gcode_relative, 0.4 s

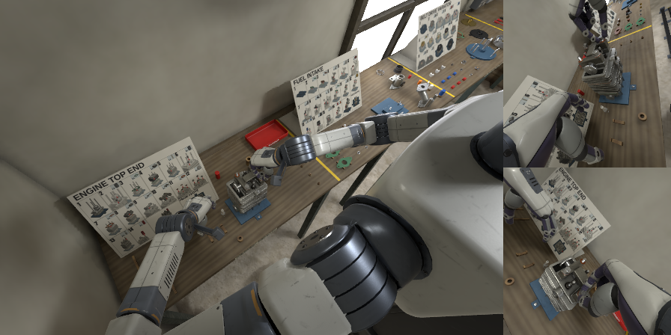R 421 71 228, -1 -1 -100, 91 42 -1, 1, tips 18 35 124, 18 57 126, 6 45 62, -10 43 56, -22 42 51. L 417 296 170, 0 1 -100, -67 74 0, 81, tips 15 2 124, 24 -95 125, 6 -95 125, -10 -40 66, -22 -39 59. Base. Camera 88 344 950, 44 -31 -84, -58 -82 0

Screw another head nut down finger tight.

T1 G91 G1 X0.0 Y0.0 Z0.0 A0.0 B0.0 C0.0 S4.9
T1 M100 (thumb) -4.0 -20.8 6.3
T1 M100 (index) -0.6 21.2 7.5
